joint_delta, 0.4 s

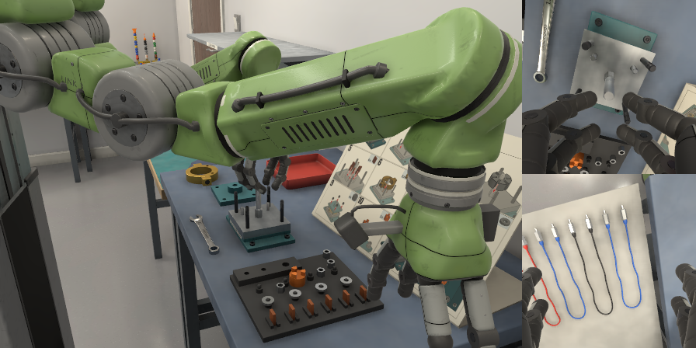R joints 35 6 60 42 129 137 4, 482 -476 170, 1 0 -100, 0 100 0, 126, tips 18 -74 147, 18 74 147, -18 74 147, -18 -74 147. L joints -24 -16 38 94 125 147 -5, 402 36 117, 3 -9 -100, 88 48 -1, 24, tips 18 20 146, 18 -20 146, -18 -16 146, -18 16 146. Torso joints 844. Base. Camera 283 -794 481, 13 92 -38, 99 -14 -1

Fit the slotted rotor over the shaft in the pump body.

Ri500500500m500500500r500500500 L503498507499497510492501t500500501i500498500m500497501r500503500
